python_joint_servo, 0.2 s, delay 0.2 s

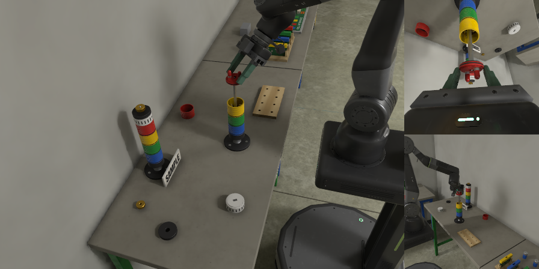R joints 15 10 103 49 53 94, 463 -16 298, 49 49 -72, -71 71 0, 55. Torso joints 520. Base. Camera 200 856 911, 31 -66 -69, -94 -33 -10
arm.servo_j([0.268, 0.171, 1.803, 0.850, 0.928, 1.642])
arm.gripper.move(0.055)
torso.move(0.520)
base.move(0.000, 0.000, 0.000)

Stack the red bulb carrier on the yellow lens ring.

arm.servo_j([0.270, 0.182, 1.810, 0.859, 0.920, 1.625])
arm.gripper.move(0.046)
